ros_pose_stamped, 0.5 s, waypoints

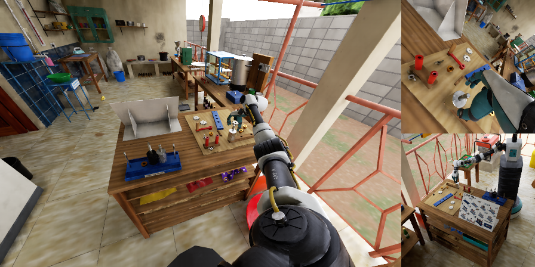R 479 -695 944, 0 1 -100, 100 -9 0, 61, tips 15 9 125, 24 85 125, 6 86 126, -10 41 66, -21 39 59. Base. Head -40 36. Camera 86 -63 1432, 59 -52 -62, -64 -76 3
pose: {position: {x: 0.4790, y: -0.6945, z: 0.9444}, orientation: {x: -0.738, y: -0.674, z: -0.003, w: 0.004}}
gripper: {position: 0.0612}
thumb: {thumb_x: 0.0149, thumb_y: 0.0090, thumb_z: 0.1248}
index: {index_x: 0.0241, index_y: 0.0849, index_z: 0.1255}
middle: {middle_x: 0.0058, middle_y: 0.0856, middle_z: 0.1256}
ring: {ring_x: -0.0099, ring_y: 0.0407, ring_z: 0.0663}
little: {little_x: -0.0213, little_y: 0.0393, little_z: 0.0594}
base: {forward: 0.0000, left: 0.0000, turn_left: 0.000}
head: {pan: -0.700, tilt: 0.620}

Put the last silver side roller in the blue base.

pose: {position: {x: 0.4793, y: -0.6942, z: 0.9020}, orientation: {x: -0.738, y: -0.675, z: 0.000, w: 0.000}}
thumb: {thumb_x: 0.0150, thumb_y: 0.0087, thumb_z: 0.1248}
index: {index_x: 0.0241, index_y: 0.0851, index_z: 0.1255}
middle: {middle_x: 0.0058, middle_y: 0.0858, middle_z: 0.1257}
ring: {ring_x: -0.0099, ring_y: 0.0407, ring_z: 0.0658}
little: {little_x: -0.0209, little_y: 0.0389, little_z: 0.0591}
base: {forward: 0.0000, left: 0.0002, turn_left: -0.001}
